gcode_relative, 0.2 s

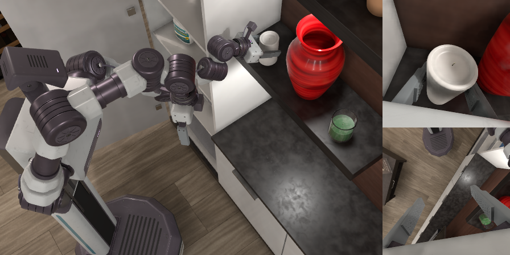R 446 32 876, 0 0 -100, 0 100 0, 104. L 628 516 624, 72 51 -47, 58 -81 0, 64. Camera 685 -598 2037, -17 46 -87, 98 19 -9

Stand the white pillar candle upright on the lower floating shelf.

T1 G91 G1 X0.0 Y-0.1 Z0.0
T2 G91 G1 X6.0 Y12.0 Z-2.6 A0.1 B0.2 C0.4 S54.9
